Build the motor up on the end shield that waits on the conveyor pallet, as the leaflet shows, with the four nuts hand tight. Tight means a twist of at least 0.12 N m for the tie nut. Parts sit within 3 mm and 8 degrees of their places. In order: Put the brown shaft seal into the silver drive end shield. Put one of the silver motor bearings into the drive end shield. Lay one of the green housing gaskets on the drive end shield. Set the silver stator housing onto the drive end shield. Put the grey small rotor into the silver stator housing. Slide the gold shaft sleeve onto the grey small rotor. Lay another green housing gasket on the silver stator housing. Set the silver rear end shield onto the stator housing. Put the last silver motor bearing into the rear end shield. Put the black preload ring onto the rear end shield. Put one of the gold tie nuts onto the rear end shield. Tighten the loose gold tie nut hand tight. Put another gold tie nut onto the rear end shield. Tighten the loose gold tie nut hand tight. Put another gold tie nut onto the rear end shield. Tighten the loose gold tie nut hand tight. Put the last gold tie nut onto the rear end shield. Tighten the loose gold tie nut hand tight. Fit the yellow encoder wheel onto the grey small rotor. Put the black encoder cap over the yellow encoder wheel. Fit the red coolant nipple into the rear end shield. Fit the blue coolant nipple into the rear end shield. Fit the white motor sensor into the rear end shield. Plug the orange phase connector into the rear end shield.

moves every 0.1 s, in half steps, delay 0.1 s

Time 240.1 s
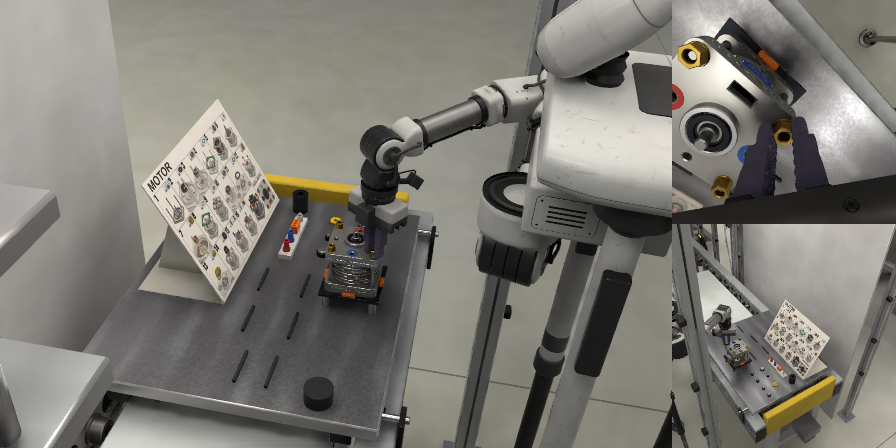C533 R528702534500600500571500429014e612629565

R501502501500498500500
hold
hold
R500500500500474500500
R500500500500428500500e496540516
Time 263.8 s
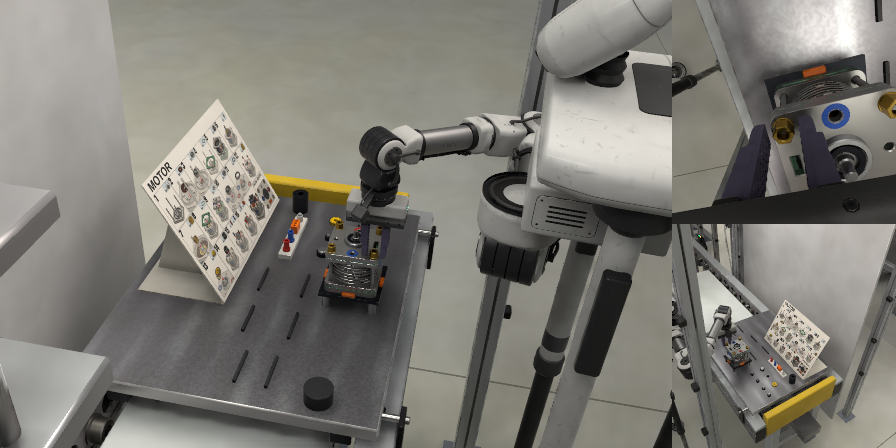C533 R528703534500600501400500501025e609657573

R500500500500378500500e501494499
R501500501500380500500
R500500500500380500500e499498499
R500500500500388500500e501490499
R500500500501428499500
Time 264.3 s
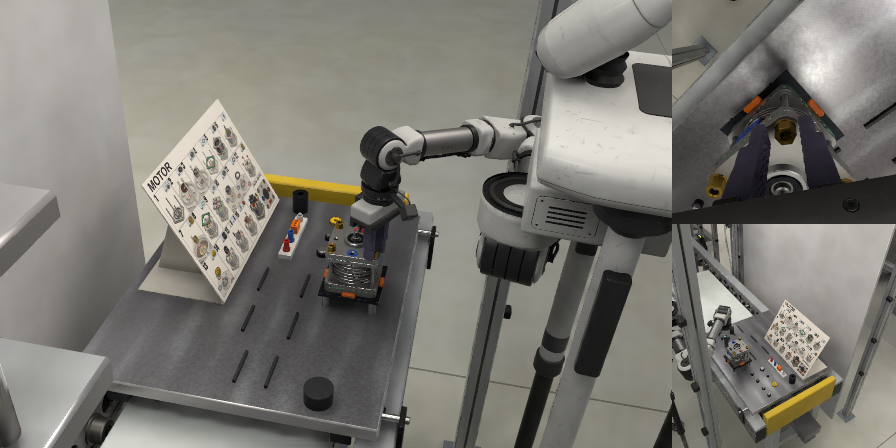C533 R528703534500600501453500412025e609656573

R499500499500472500500
hold
R500500500500500500500
R501500501500500500475
hold
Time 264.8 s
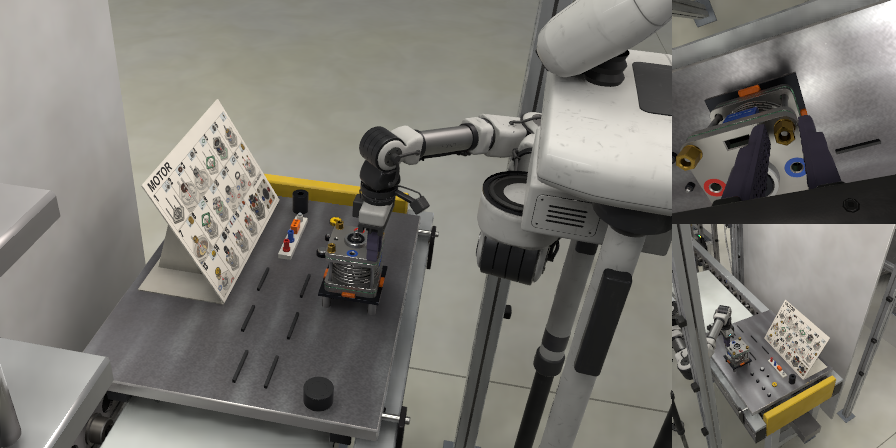C533 R528703534500600500473500404025e609657573

R500500500
hold
hold
hold
R501500501500508500500
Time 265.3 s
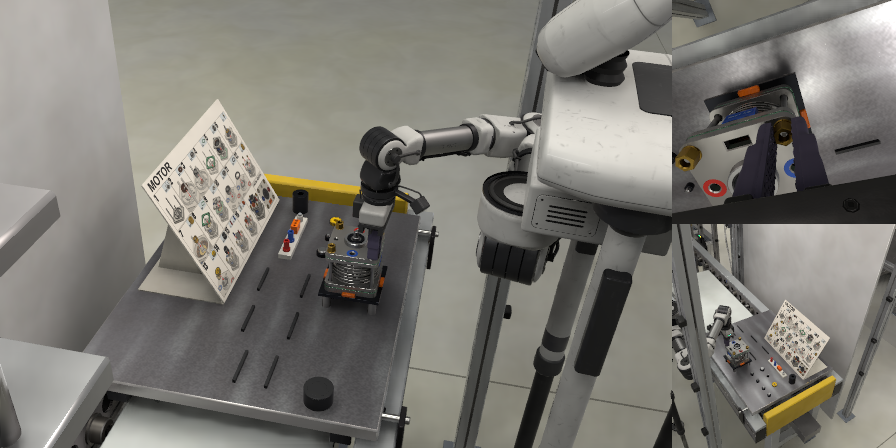C533 R528703534500600500473500404014e609657573

R499500501500546500500
R499500501500588500500
R499500501500612500500
R499500501500616500500
R499500501500618500500
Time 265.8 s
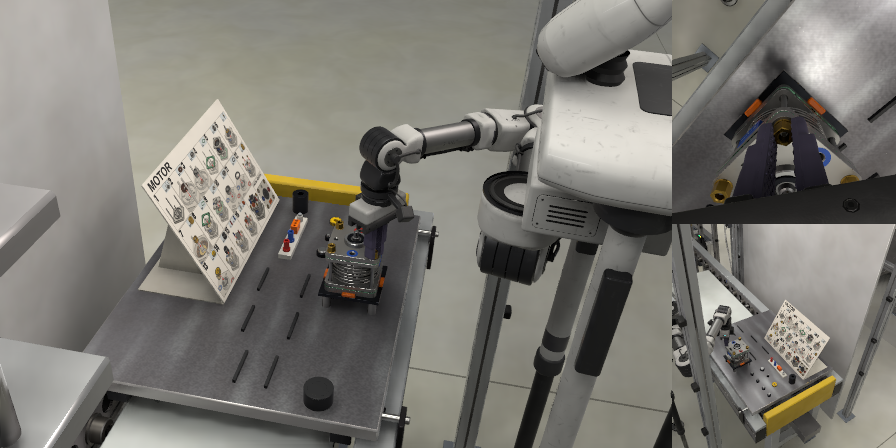C533 R528703534500600500416500446014e610651572

R499500501500618500500e507450487
R499500501500618500500
R501500501500616500500
R501500501500616500500
R500500500500616500500
